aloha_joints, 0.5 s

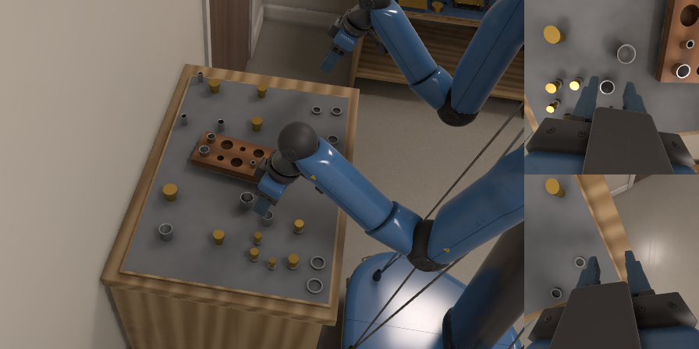R joints 25 -2 134 4 -113 -9, 411 -353 115, 33 -8 -94, -23 -97 0, 40. L joints -17 11 112 0 -109 -1, 506 88 79, 23 -7 -97, -30 -95 -1, 39. Torso joints 697. Base. Camera 435 811 1070, 7 -62 -78, -99 -16 4
[-0.291, 0.191, 1.961, -0.001, -1.905, -0.019, 0.42, 0.437, -0.035, 2.345, 0.075, -1.967, -0.160, 0.42, 0.697, 0.000, 0.000, 0.000]

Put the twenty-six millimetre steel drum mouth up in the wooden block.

[-0.277, 0.155, 1.976, 0.008, -1.883, -0.048, 0.42, 0.436, -0.036, 2.346, 0.074, -1.967, -0.159, 0.42, 0.697, 0.000, 0.000, 0.000]
